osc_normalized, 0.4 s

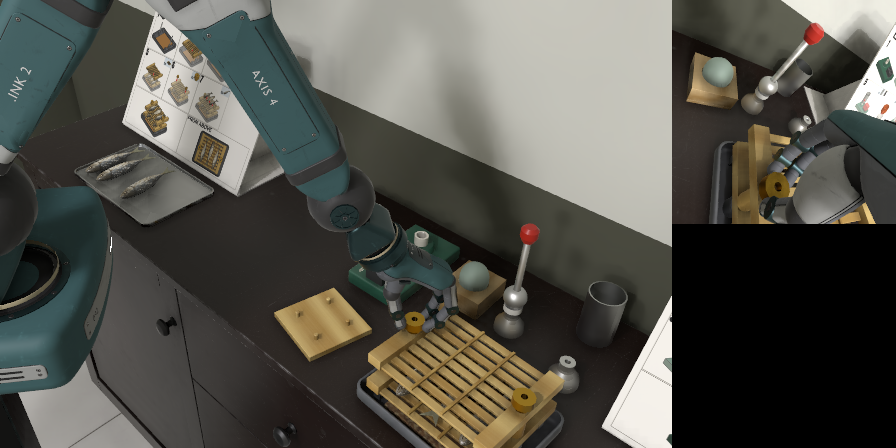R 546 -6 962, -5 1 -100, 100 -5 -5, 19, tips 14 30 124, 24 63 125, 6 63 125. Base. Camera 343 -625 1597, 12 79 -60, 99 -15 1

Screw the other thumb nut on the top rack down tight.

[0.000, 0.002, -0.001, 0.039, -0.007, -0.070, 0.92, 0.007, 0.015, -0.007, 0.001, -0.005, -0.007, -0.003, -0.007, -0.008, 0.000, 0.000, 0.000]
